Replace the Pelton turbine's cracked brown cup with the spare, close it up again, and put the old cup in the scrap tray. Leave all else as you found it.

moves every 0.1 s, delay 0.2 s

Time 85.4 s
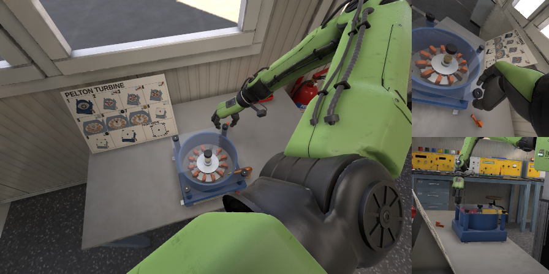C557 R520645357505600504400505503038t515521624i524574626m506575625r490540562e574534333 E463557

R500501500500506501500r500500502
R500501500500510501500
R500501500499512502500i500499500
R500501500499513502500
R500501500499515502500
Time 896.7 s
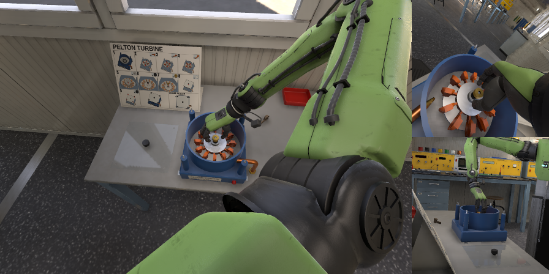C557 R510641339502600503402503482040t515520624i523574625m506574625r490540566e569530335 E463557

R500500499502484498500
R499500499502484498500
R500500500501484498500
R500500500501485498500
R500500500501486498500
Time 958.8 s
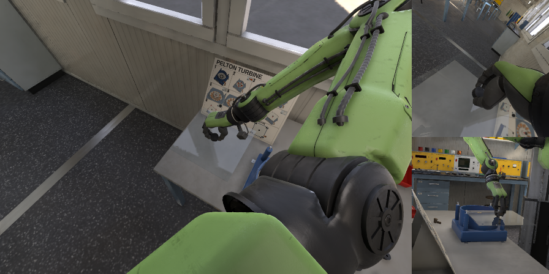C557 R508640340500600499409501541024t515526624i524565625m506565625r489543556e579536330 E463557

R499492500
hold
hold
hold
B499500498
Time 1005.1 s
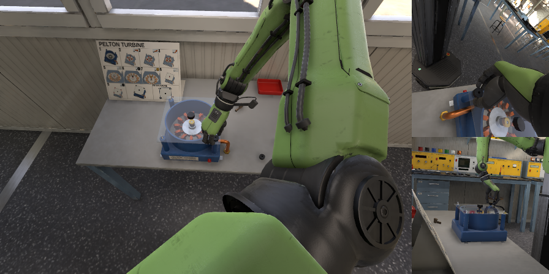C557 R510641339506599510431511428024t515527625i523566626m507566625r490540566e547524341 E463557

Rt500500499i500499500m500495500
R500500500500503500500t500502499i500497499m499500500
R500500500501508501500t501510497i499494498m499497498r500501499
R500500500501512501500t502517495i499491497m500495497r500500497
R500499500501514501500i499491497m500494497
R500499500500514501500t502516496i498491497r500500497
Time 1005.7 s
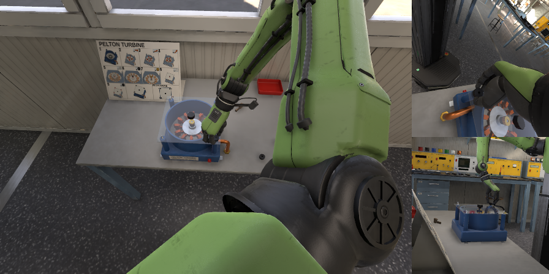C557 R510641339506599510426511434019t515529624i524563626m506563625r490540565e551524341 E463557

R500499500500515502500r500500497
R500499500500516502500t503515496m500494498
R500499500499516502500r500500497
R500499500498516502500
R499500500498517503500r500501497
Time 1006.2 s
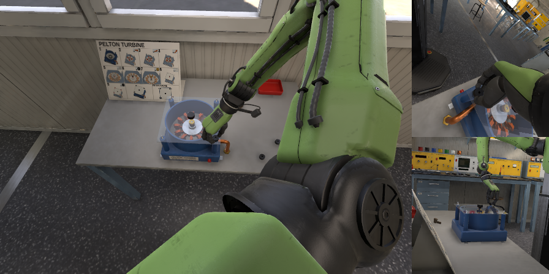C557 R510641339505600508410508457018t514530624i524563625m506563625r490540560e560526338 E463557

R500500500498518503500
R500500500498518503500t503516495i499490497r500501498
R500500500497518503500t502515496r500501499
R500501500497518502500r500501499
R500501500497518502500t503517495i498490497m500493497r500502499
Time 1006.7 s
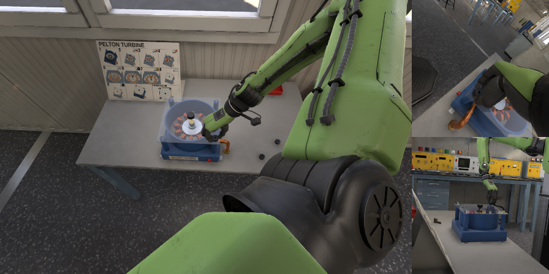C557 R509641339502600503401503487018t514530624i524563625m506562625r490541557e571531334 E463557

R499502500498518502500t504519494i497489497
R499502500500519501500t505521493i497489496m499492496
R499502499501519500500
R500501499501519499500m500493498
R500500500500518500500m500494498
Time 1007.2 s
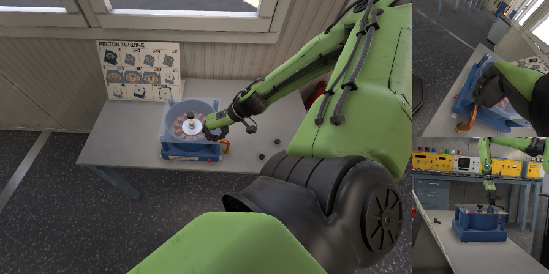C557 R508641340500600499401500517017t514529624i524562625m506561624r490543556e577535331 E463557

R500499500498518500500
R500498500497518500500
R500498501496518500500
R500499501495518498500
R499499501496517497500
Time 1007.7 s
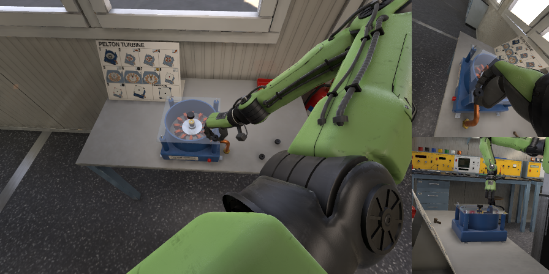C557 R509641340500600497414502552017t515529624i523562625m506561624r490543556e579536330 E463557

R498499500498517495500
R498499500500516495500
R497499500501516496500
R497499499502515497500
R498499499503515498500t502522493
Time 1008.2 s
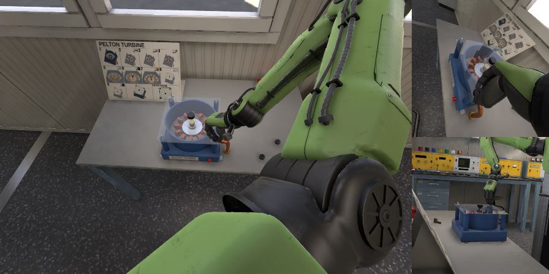C557 R509641340505600492435509575017t516530624i524563625m506561624r490543556e563529338 E463557

R498499499504514500500
R498500499504514501500
R499501500503510501500
hold
R499500500501501500500
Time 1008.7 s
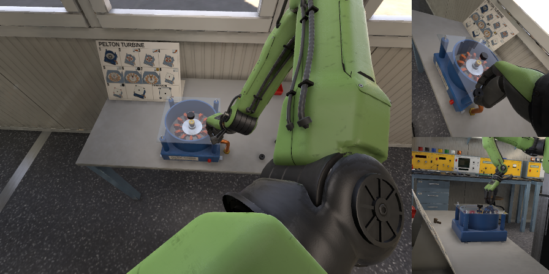C557 R508641340504600496457505590017t514530624i523562625m506562624r490543556e547528342 E463557

hold
hold
hold
Rt502511497i499495499m500496499
Rt500499500i500499500m500499500
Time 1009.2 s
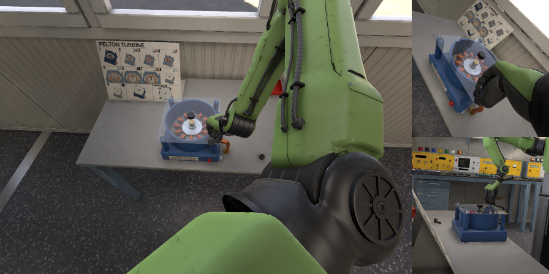C557 R508641340503600497459504591018t513530624i523562625m506562625r490543556e546528343 E463557

Rt500498500i500501500m500501500
Rt500498500i500503500m500503500
Rt500497500i500504500m500504500
Rt501493500i500508500m500509500r500499502
Rt502492500i500509500m500509500r500499505
Rt502495500r500499505
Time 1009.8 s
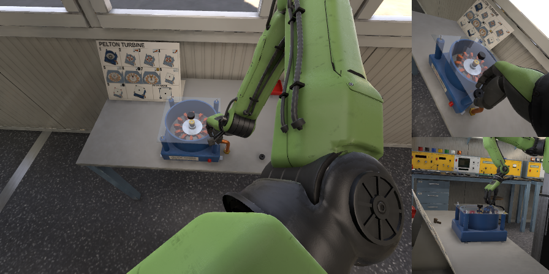C557 R508641340503600497459504591028t513524625i524567625m506567625r490543556e546528343 E463557

Rm501503500r500499505
Rr500499505
R500500500499497500500r500499504
R500499500498492499500r500499503
R500499500497488499500
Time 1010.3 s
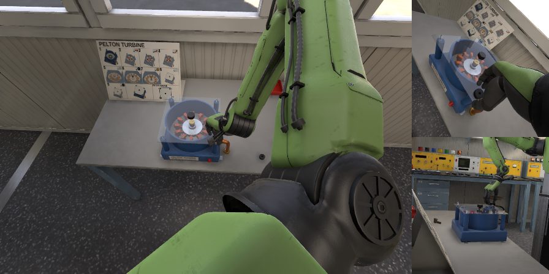C557 R508641340504600497458504591040t515519625i524574625m506574625r490541564e546528343 E463557

R500499500496486500500
R500500500496485501500
R500500501497485502500
R501500500498485503500
R501500500500484504500
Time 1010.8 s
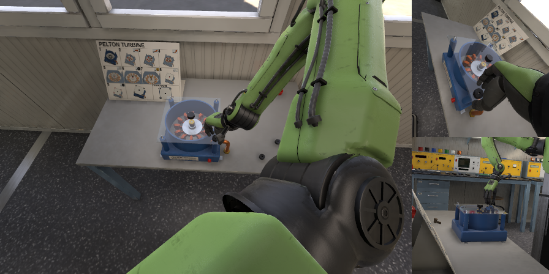C557 R508641340505600492436510577040t515519625i524574625m507574625r490540566e562529338 E463557

R501499500502483505500
R501500500504483505500
R500501499504483503500
R499501499504482501500
R499502499504482500500
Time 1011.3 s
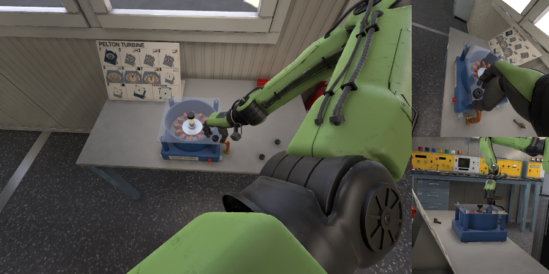C557 R509641340500600496416502554040t515519625i524574625m507574625r490540566e579536330 E463557

R499502499503482500500
R499501499501482500500
R500500500499482500500
R500500500499482500500
R500499500500481500500
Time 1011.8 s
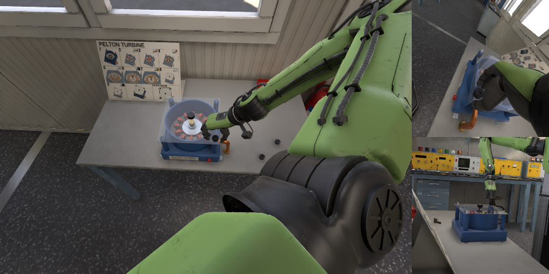C557 R509641339500600500403500523040t515519625i524574625m507574625r490540566e578536331 E463557

R500498500501481499500
R500498500502482498500
R500499499502482498500
R500500499503482497500
R499499499503482497500
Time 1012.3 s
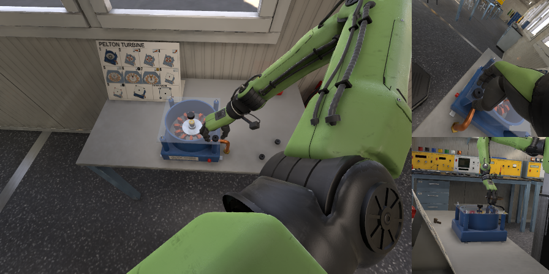C557 R509641339502600502401502489040t515519625i524574625m507574625r490540566e571531334 E463557

R499499499502483497500
R500500499502483498500
R500500500502483498500
R500500500501484498500
R499500500501484497500
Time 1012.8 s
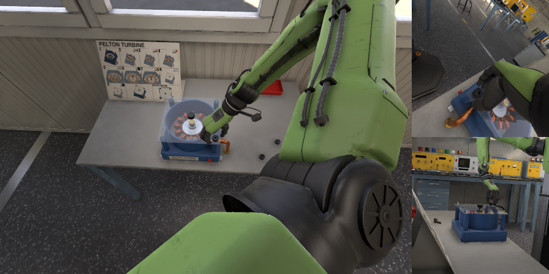C557 R510641339505600508409508458040t515519625i524574625m507574625r490540566e561527338 E463557

R499500500500485498500
R499500500500485498500
R500500500500486499500
R500500500499486499500
R500500500499490499500
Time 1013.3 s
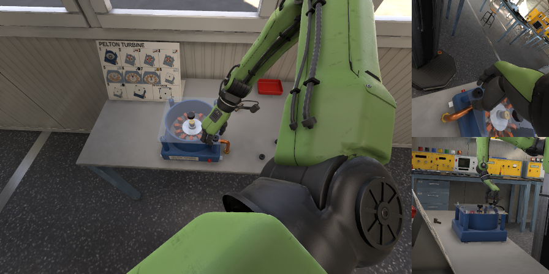C557 R510641339506599510425511435040t515519625i524574625m507574625r490540566e550524341 E463557

hold
R500500500500499500500
R500500500
Rt500506500i500495500m500496500
hold
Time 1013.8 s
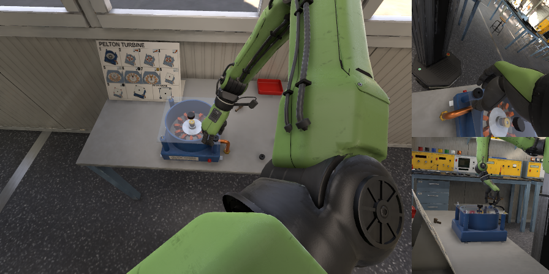C557 R510641339505599510431511428040t515519625i524574625m507574625r490540566e547524341 E463557

Rt500505500i500495500m500496500
Rt500505500i500495500m500496500
Rt500505500i500495500m500496500
Rt500505500i500495500m500496500
Rt500505500i500495500m500496500
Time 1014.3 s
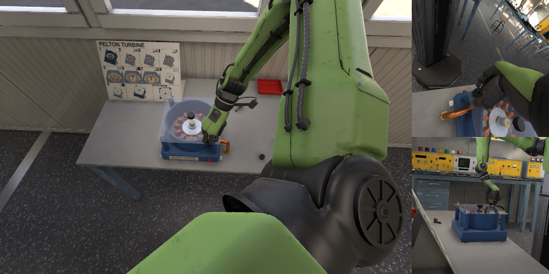C557 R510641339505599510431511428024t515527625i524566625m507567625r490540566e547524341 E463557

Rt500500499i500499500m500496501
R500500500500503500500m500496500
R500500500501508500500m500498500
R500500500501512501500t501510498i499494498m500497498
R501500500500514502500t501517496i499491497m499495497r500500497
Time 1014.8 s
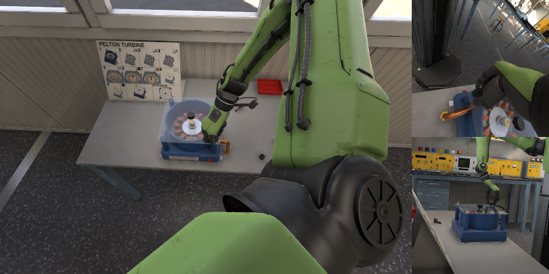C557 R510641339506599510428511432022t515527624i524565626m507563626r490540566e548524341 E463557

R501500500500515502500t502518496i499491498m499494497
R500500500500515502500t502516496i499491498r500500497
R499499500499516502500t503515496m500493497r500500497
R499500500499516502500i498490497
R500500500499516502500r500500497
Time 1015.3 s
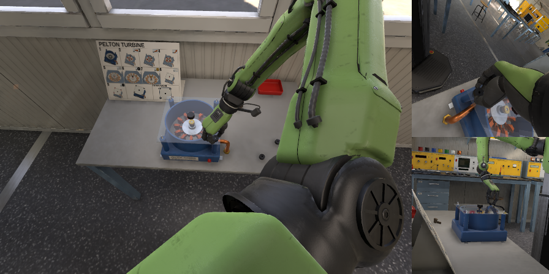C557 R510641339505600508412508454018t514530624i525563626m506563625r490540562e559526339 E463557

R500500500498517502500
R500500500498518503500t503516495r500501497
R500500500497518503500t504516495
R500501500497518503500t504517495i498490497m500493497r500501498
R499501500497518503500t504518495i498489497m500492497r500501498
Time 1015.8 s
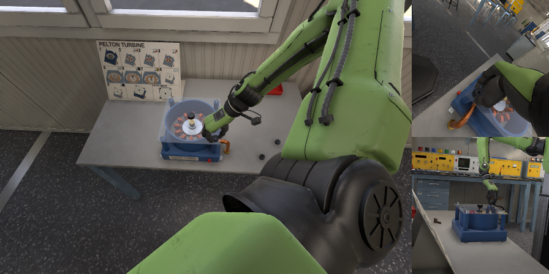C557 R509641339503600503401503484018t514530624i524563626m506563625r490541558e569530335 E463557

R499502500497518502500t504519494i498489496
R500502500498518501500t504522493i498488496m499492497r500501499
R499502500500519501500
R499502499502519500500
R500501499501518500500
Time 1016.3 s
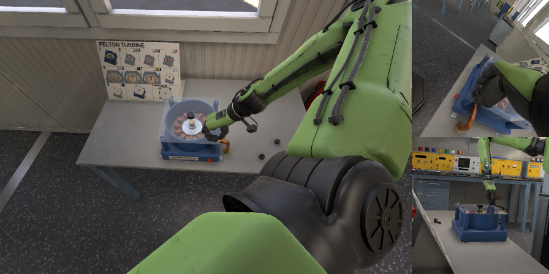C557 R509641340500600499401500514017t515530624i524562625m506561624r490543556e576534332 E463557

R500500500500518500500
R500499500498518500500
R500499501496518500500
R500499501496518500500
R500499500496518498500
